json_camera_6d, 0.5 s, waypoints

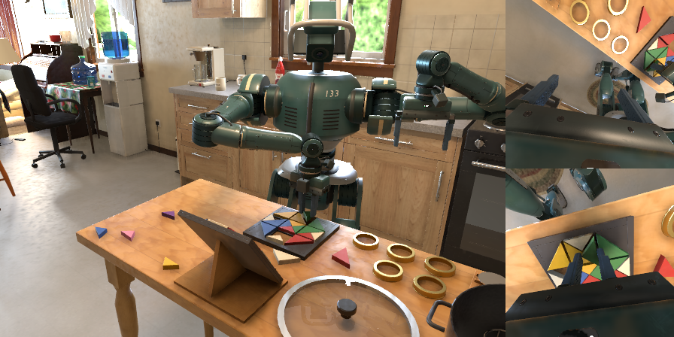R 167 129 1154, 0 93 36, 78 22 -58, 28. L 450 -67 1017, 1 93 36, -95 -10 29, 110. Base. Camera 590, -1 -93 -36
{"right": {"position": [0.167, 0.129, 1.154], "rotation": [0.620, -0.284, 0.731, 0.784, 0.224, -0.578], "gripper": 0.028}, "left": {"position": [0.450, -0.067, 1.017], "rotation": [-0.309, 0.345, -0.886, -0.951, -0.105, 0.291], "gripper": 0.110}, "base": [0.000, 0.000, 0.000]}

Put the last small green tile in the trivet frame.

{"right": {"position": [0.167, 0.134, 1.156], "rotation": [0.622, -0.285, 0.730, 0.783, 0.222, -0.581], "gripper": 0.026}, "left": {"position": [0.450, -0.067, 1.017], "rotation": [-0.309, 0.345, -0.886, -0.951, -0.105, 0.290], "gripper": 0.110}, "base": [0.000, 0.000, 0.000]}
